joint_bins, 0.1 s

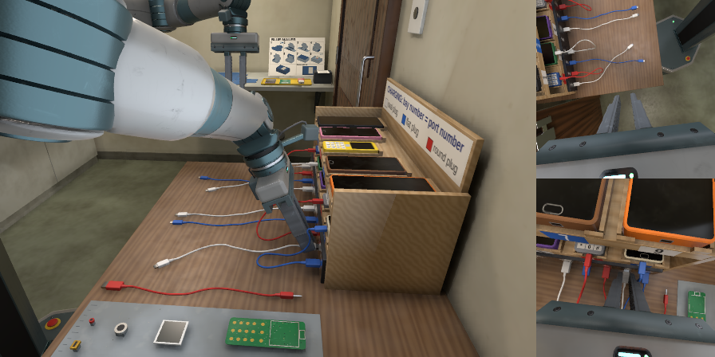R joints 84 39 -109 102 -126 66 -89, 685 -244 35, 40 -10 -91, -26 -97 0, 15. L joints 84 46 -78 100 97 -90 -51, 604 229 210, -5 -20 -98, -96 26 0, 24. Torso joints 751. Camera 525 -717 416, 16 88 -45, 98 -18 0

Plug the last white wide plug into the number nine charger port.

128 128 128 127 128 127 127 1 128 128 128 128 128 128 128 48 128
